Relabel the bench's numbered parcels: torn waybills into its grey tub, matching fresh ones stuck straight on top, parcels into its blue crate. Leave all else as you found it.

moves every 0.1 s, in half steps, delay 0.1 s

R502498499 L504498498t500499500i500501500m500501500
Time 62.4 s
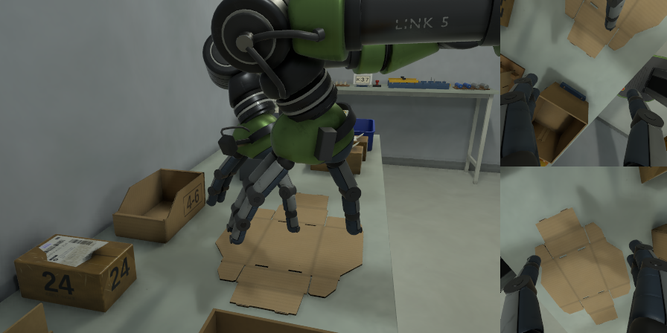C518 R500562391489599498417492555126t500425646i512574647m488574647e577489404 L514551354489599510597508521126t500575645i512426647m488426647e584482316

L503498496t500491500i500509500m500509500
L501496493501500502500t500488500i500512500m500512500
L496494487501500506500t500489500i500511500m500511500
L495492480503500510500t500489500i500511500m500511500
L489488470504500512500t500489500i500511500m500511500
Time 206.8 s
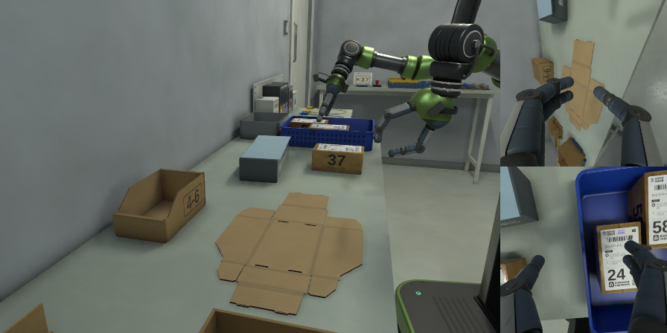C518 R565560593467594511529499596118t500431645i512567647m488567647e672517592 L575552454432571517569570483029t500523645i512477647m488477646e677517484

R525502334
R526504336497502499500
R527508337
R527512342
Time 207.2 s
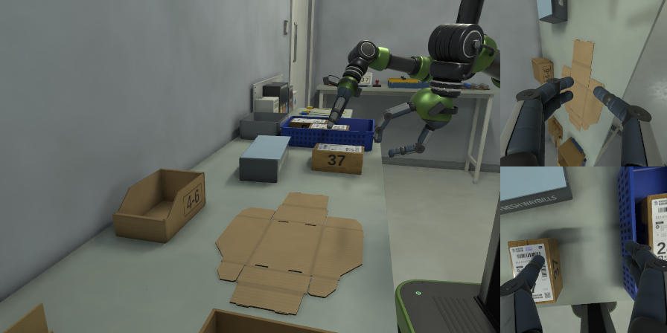C518 R568561565468594511530499595118t500431645i512567647m488567647e677517590 L575552454432571517569570483029t500523645i512477647m488477646e677517484

R523516357
R519516379
R514514411
R512510438
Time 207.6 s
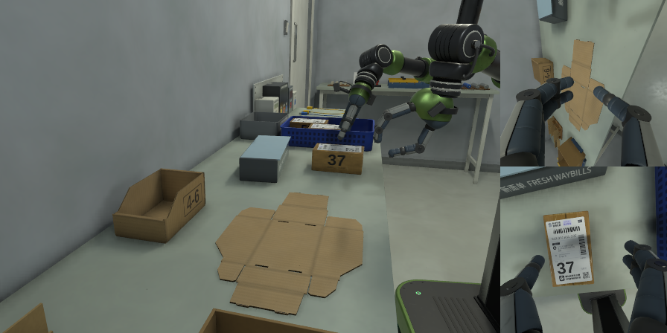C518 R572564541468594511531499595118t500431645i512567647m488567647e675517587 L575552454432571517569570483029t500523645i512477647m488477646e677517484

R508506467498500501500
R505502487
hold
hold
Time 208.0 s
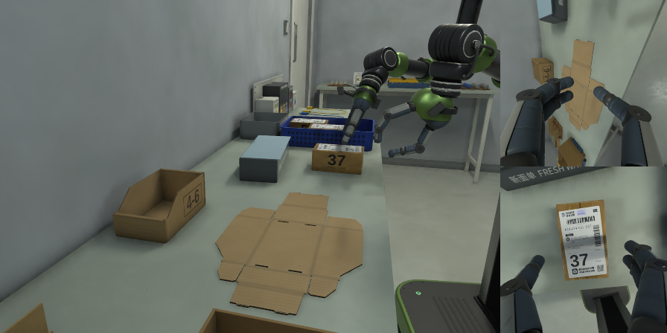C518 R573565535468594511531500595118t500431645i512567647m488567647e673517585 L575552454432571517569570483029t500523645i512477647m488477646e677517484

hold
hold
hold
R502498504
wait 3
R493530504t500505500i500496500m500496500
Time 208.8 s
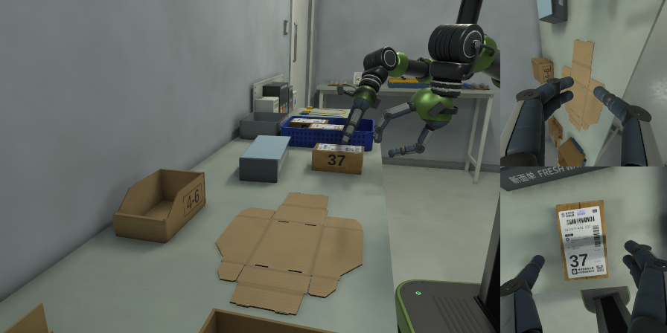C518 R573565535468594510531500595118t500431645i512567647m488567647e673517585 L575552454432571517569570483029t500523645i512477647m488477646e677517484

R485556505t500506500i500495500m500495500
R483570506t500506500i500495500m500495500
R488564504499500503500t500506500i500495500m500495500
R495556503t500506500i500495500m500495500
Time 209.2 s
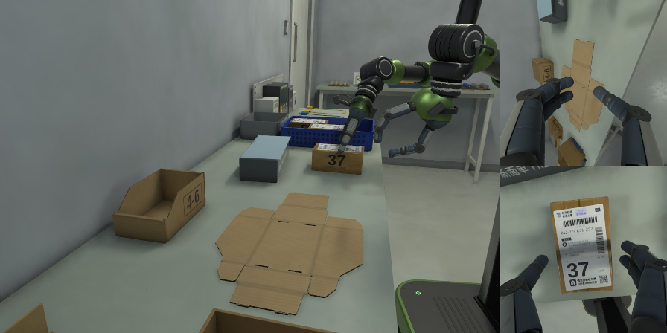C518 R570573536468594510531500595107t500438645i512562647m488562647e672516585 L575552454432571517569570483029t500523645i512477647m488477646e677517484

R497550504t500506500i500495500m500495500
R499532503t500506500i500495500m500495500
R501516502t500506500i500495500m500495500
Rt500506500i500495500m500495500
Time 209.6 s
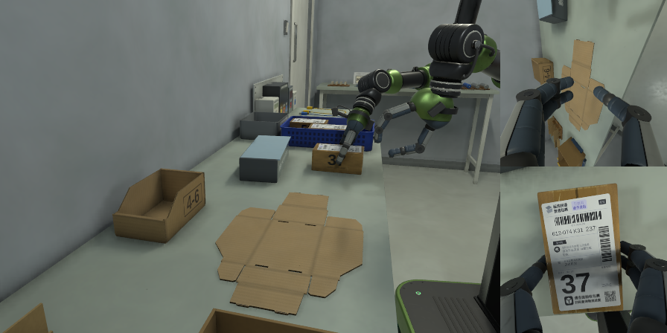C518 R570581536467594510531500595093t500445645i512556647m488556647e671516584 L575552454432571517569570483029t500523645i512477647m488477646e677517484

Rt500506500i500495500m500495500
Rt500501500i500495500m500495500
Rt500503500i500498500m500498500
Rt500508501i500495501m500495501
Rt500513500i500492501m500492501
Rt500513500i500491501m500491501
Ri500490500m500490500
Rt500512500
hold
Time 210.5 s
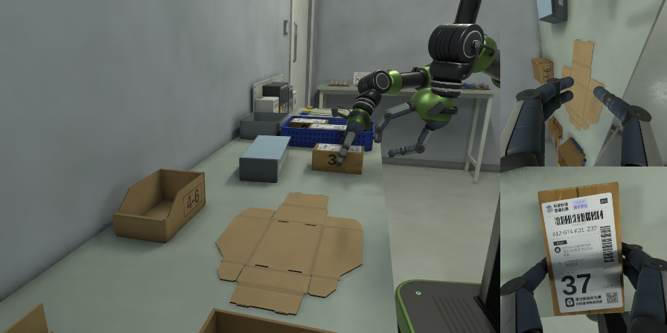C518 R570582536467594510531500595084t500450645i512551647m488551647e670516584 L575552454432571517569570483029t500523645i512477647m488477646e677517484

R503488501
R503472501
R501442502
R501416502
R503396501
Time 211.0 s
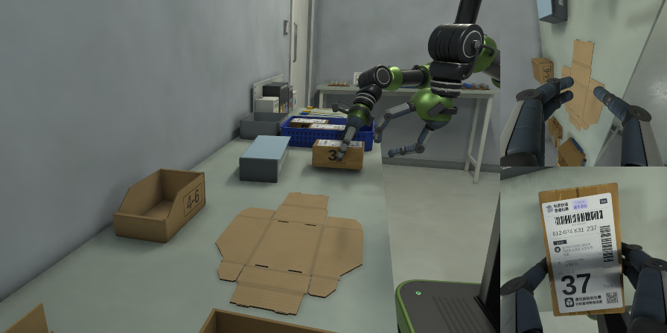C518 R570576536467594510531501595084t500450645i512551647m488551647e671516585 L575552454432571517569570483029t500523645i512477647m488477646e677517484

R503392501
R503404501
R503424501
R503454501
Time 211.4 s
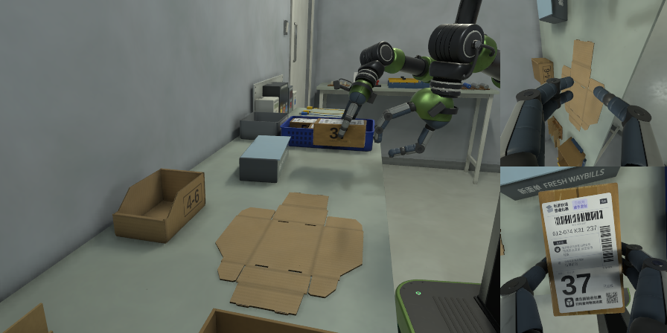C518 R570559536467594510531501595084t500450645i512551647m488551647e671516585 L575552454432571517569570483029t500523645i512477647m488477646e677517484

R503476501
hold
hold
hold
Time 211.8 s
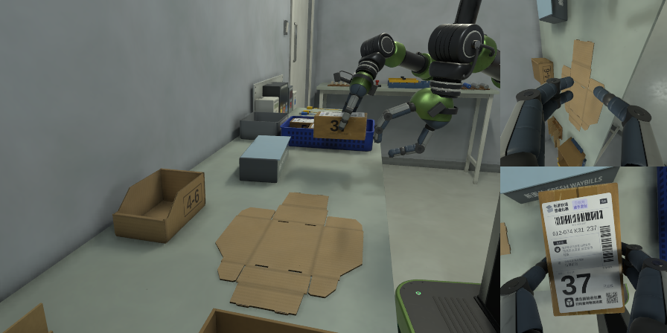C518 R570555536467594510531501595084t500450645i512551647m488551647e671516584 L575552454432571517569570483029t500523645i512477647m488477646e677517484

R505498515
R511498532
R522498563
R533496591500498500500
R545496623
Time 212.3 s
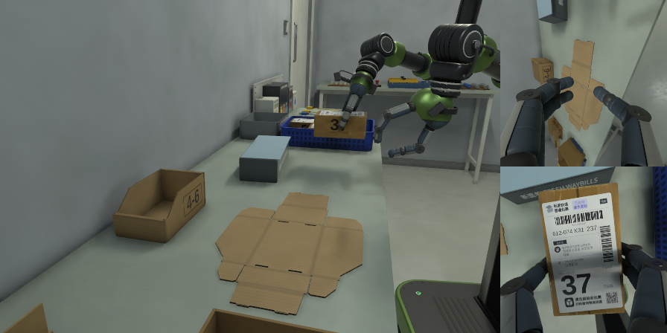C518 R571555540467594510531501595084t500450645i512551647m488551647e673517586 L574552454432571517569570483029t500523645i512477647m488477646e677517484

R554494645
R559492660
R560490667
R561490669502500499500
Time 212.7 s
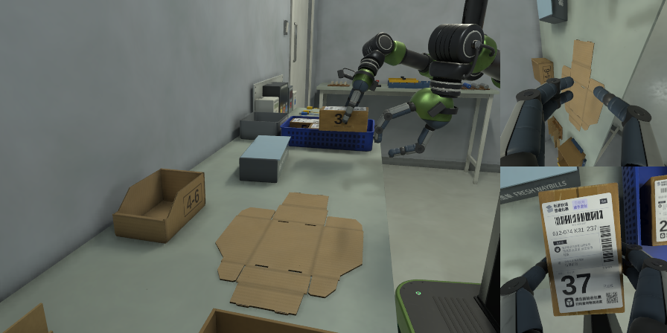C518 R579555563467594509530501596084t500450645i512551647m488551647e686517591 L575552454432571517569570483029t500523645i512477647m488477646e677517484

R561492669
R561492669502498499500
R561494669
R561496669
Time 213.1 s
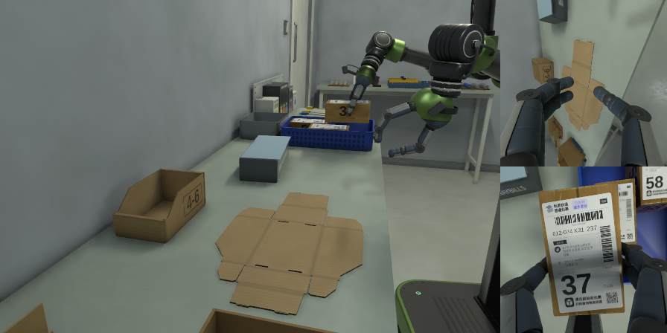C518 R589553591467594509529501596084t500451645i512551647m488551647e696516588 L575552454432571517569570483029t500523645i512477647m488477646e677517484

R559500665
R552508651
R546520629
R532544587
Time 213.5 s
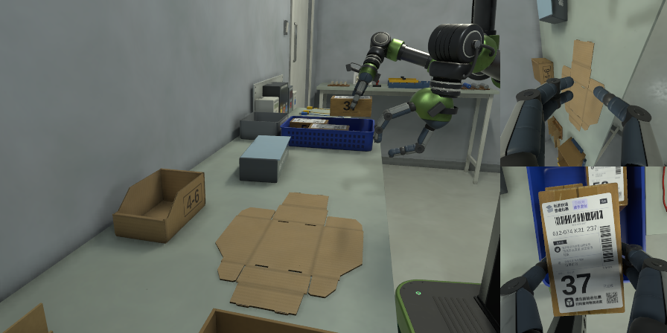C518 R598553619466594509528501596084t500451645i512551647m488551647e693517584 L575552454432571517569570483029t500523645i512477647m488477646e677517484

R519568548
R509586518
R504592504
R502586499502498499500
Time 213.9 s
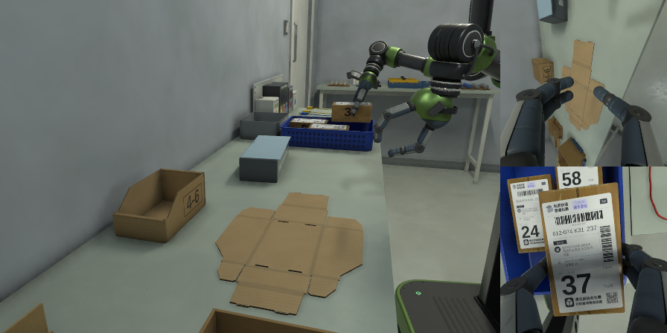C518 R602563630467594509528501596084t500451645i512551647m488551647e690517585 L575552454432571517569570483029t500523645i512477647m488477646e677517484

R502576499
R502556499
R504538500
R503520501
